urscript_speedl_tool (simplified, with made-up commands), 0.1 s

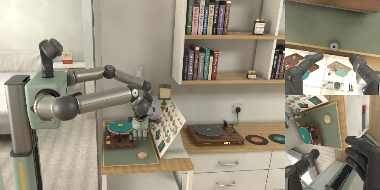R -1 619 1277, -1 79 61, 1 61 -79, 50, tips 0 -35 145, 23 33 147, 0 33 147, -23 33 146. L 53 865 1893, 0 100 -5, -18 5 98, 50, tips 0 42 145, 23 -103 129, 0 -26 147, -23 -102 129. Base. Camera 954, 1 32 95, 100 -2 0

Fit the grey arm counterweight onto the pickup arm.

right: speedl(in_tool([0.000, 0.000, 0.000, 0.00, 0.00, 0.00]), a=5)
right: rq_move(154)
right: set_thumb([0.000, 0.000, 0.000])
right: set_index([0.000, 0.000, 0.000])
right: set_middle([0.000, 0.000, 0.000])
right: set_ring([0.000, 0.000, 0.000])
left: speedl(in_tool([0.001, 0.006, 0.044, 0.00, 0.00, 0.00]), a=5)
left: rq_move(177)
left: set_thumb([0.000, -0.034, 0.000])
left: set_index([0.000, 0.000, 0.000])
left: set_middle([0.000, 0.011, 0.000])
left: set_ring([0.000, 0.000, 0.000])
set_base([0.000, 0.000, 0.00])
